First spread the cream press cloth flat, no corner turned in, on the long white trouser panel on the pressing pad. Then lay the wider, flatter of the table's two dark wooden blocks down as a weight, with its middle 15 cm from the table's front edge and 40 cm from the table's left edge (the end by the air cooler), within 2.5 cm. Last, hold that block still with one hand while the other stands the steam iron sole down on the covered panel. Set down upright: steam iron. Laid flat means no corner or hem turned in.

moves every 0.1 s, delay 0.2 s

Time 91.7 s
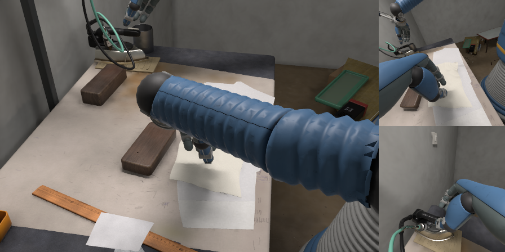C537 R442629595447584510510495599046t526539698i537610700m507610700r478612693e585554568 L511654430525597505497506400013t526445698i537408700m507405699r478397694e560566318

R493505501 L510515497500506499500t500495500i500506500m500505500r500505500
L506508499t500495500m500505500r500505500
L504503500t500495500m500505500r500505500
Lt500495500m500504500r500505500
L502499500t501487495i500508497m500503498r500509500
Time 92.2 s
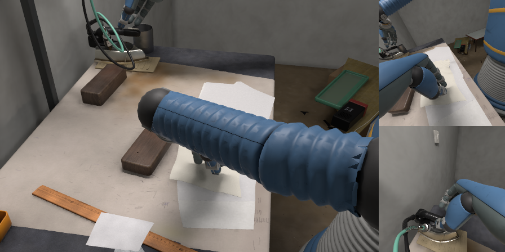C537 R437632596446584510510494599046t526539698i537610700m507610700r478612693e581560562 L516661428526596502486506401000t527438698i537416700m507413700r478406694e558570319

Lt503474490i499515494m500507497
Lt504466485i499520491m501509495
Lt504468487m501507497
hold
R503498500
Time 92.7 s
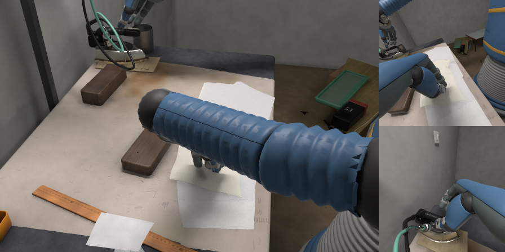C537 R437632596446583510510494599046t526539698i537610700m507610700r478612693e581560562 L516662427526596502486505401000t526432696i537416700m508419697r478415694e558571319

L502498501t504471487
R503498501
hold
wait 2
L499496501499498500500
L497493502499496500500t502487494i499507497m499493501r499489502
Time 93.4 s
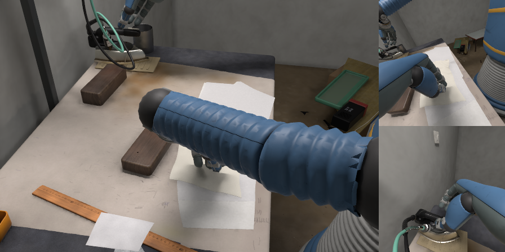C537 R438632596446583510510494599046t526539698i537610700m507610700r478612693e581560563 L516661428526596502486505401000t526431696i538415700m508419698r478415694e558570319

L493489504499491501500t500528504i501471504m499470505r499469504
L490485506499486501500t500557503i500441501m499440503r500451501
L487481507499482501500t500562503i500451501m500451501r501452498
L485479509499479501500t500541498i498476497
L482480511499478502500t500518498i499489497m500488498r501486498e504487497
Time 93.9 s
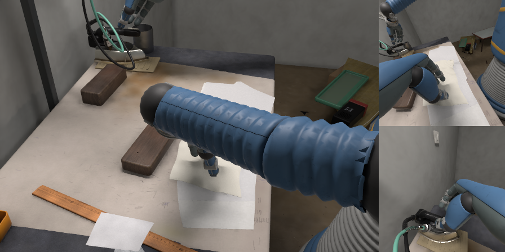C537 R438632596446583510510494599046t526539698i537610700m507610700r478612693e581560563 L513658429526597503497504400071t526470700i538372703m507373702r477374697e559568319

L480484512500477502500t500506499r500496499e502488500
L478490514500477502500m500495499
L477494515500477502500
L476497517499477502500
R503498500 L476498517499478502500
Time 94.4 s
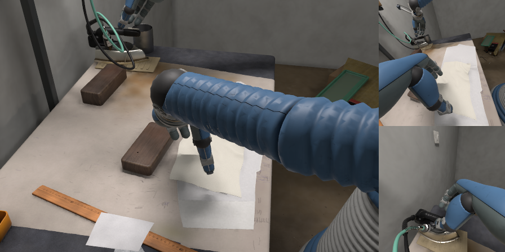C537 R438632596446583510510494599046t526539698i537610700m507610700r478612693e581560563 L504652434523597510530502405118t526498698i537354700m507353700r478353694e562560316

L475499518499478503500
L475499518499478503500
L475499518499477503500e493464538
L476499518498477503500e493459547
L476499518498477503500e495452559
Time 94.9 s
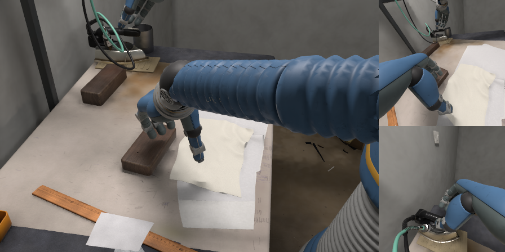C537 R438632596446583511510494599046t526539698i537610700m507610700r478612693e582560563 L493653442518597515560501420118t526498698i537353699m507353699r478353694e561549323

L476499518498478503500e497447573
L477498516498479503500e500448581
L478498515498480503500e503453589
L479498514497480503500e507459596
L479498514497481503500
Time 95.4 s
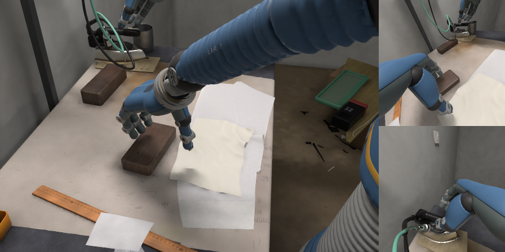C537 R438632596446583510510494599046t526539698i537610700m507610700r478612693e582560563 L482653450512598518582501443118t526498698i537353699m507353699r478353694e560528346

L482498512497484503500
L487498509497488503500
L492498505498492503500
L496498502498496502500
R502497498
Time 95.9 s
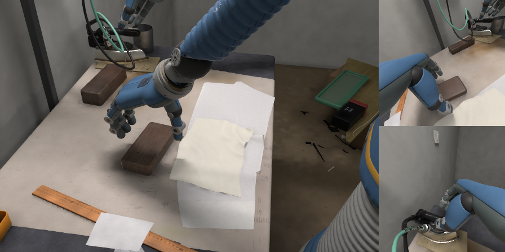C537 R438632597446583510510494599046t526539698i537610700m507610700r478612693e582560563 L474653455506598518593501464118t526498698i537353699m507353699r478353694e565513380

hold
hold
hold
L502504500
L501511500
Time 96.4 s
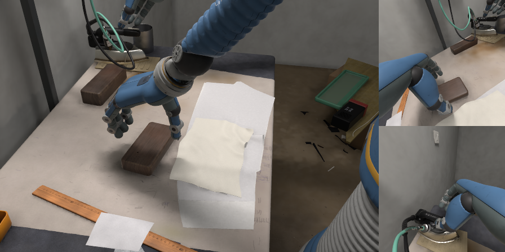C537 R438632597446583510510494599046t526539698i537610700m507610700r478612693e582560563 L473653455504598517594502466118t526498698i537353699m507353699r478353694e567511388

L500521500
L499528499
L499529499
L500526500
R503498499 L500519499
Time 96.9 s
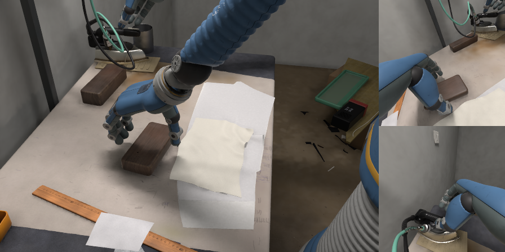C537 R438632597446583510510494599046t526539698i537610700m507610700r478612693e582560563 L472661455504598517594502466118t526498698i537353699m507353699r478353694e565514392

R503497499 L502512499
L502506499
hold
hold
hold
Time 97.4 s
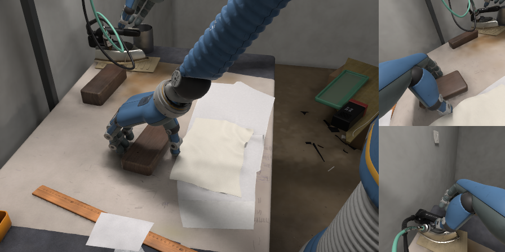C537 R438632597445583510510494599046t526539698i537610700m507610700r478612693e582559563 L472668455504598517594502466118t526498698i537353699m507353699r478353694e563519398

Lt500497500i500505500m500504500r500504500
Li500506500m500505500r500505500
Lt500497500i500506500m500505500r500505500
Lt500497500i500506500m500505500r500505500
Lt500497500i500506500m500505500r500505500
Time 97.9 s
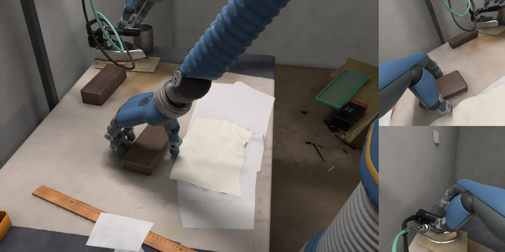C537 R438632597446583510510494599046t526539698i537610700m507610700r478612693e582559563 L472668455504598517594502466112t526495698i537358699m507357699r478357694e563519399

Lt500497500i500506500m500505500r500505500
Lt500497500i500506500m500505500r500505500
Lt500496500i500506500m500505500r500505500
Lt500496500i500505500m500505500r500505500
Lt500496500i500501500m500505500r500505500
